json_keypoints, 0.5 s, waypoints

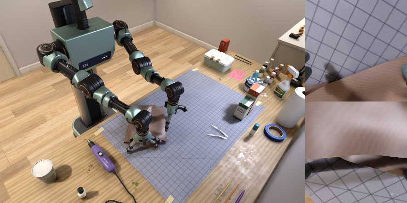R 691 -126 14, -2 0 -100, 48 88 -1, 126, tips 0 -71 145, 12 103 128, -12 72 145. L 676 109 46, -2 2 -100, 42 -91 -3, 124, tips 0 71 145, 12 -70 146, -12 -70 147. Camera 1114 -515 916, -49 52 -70, 70 71 4
{"right": {"points": [693.2, -125.8, 134.1, 655.9, -189.6, 14.7, 726.0, -61.4, 13.7], "thumb": [0.0, -70.8, 145.1], "index": [11.5, 103.4, 128.1], "middle": [-11.5, 72.3, 145.0]}, "left": {"points": [678.1, 106.1, 165.9, 706.7, 43.5, 44.1, 645.9, 174.0, 47.9], "thumb": [0.0, 71.1, 145.4], "index": [11.5, -70.1, 146.5], "middle": [-11.5, -69.8, 146.9]}}

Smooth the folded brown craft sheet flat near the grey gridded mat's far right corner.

{"right": {"points": [689.7, -125.0, 128.5, 651.9, -190.4, 10.1, 721.1, -61.7, 7.0], "thumb": [0.0, -70.6, 145.4], "index": [11.5, 103.5, 127.3], "middle": [-11.5, 69.3, 146.1]}, "left": {"points": [678.5, 106.4, 165.1, 707.1, 43.6, 43.3, 646.2, 174.1, 47.0], "thumb": [0.0, 70.7, 145.5], "index": [11.5, -70.2, 146.4], "middle": [-11.5, -70.1, 146.8]}}
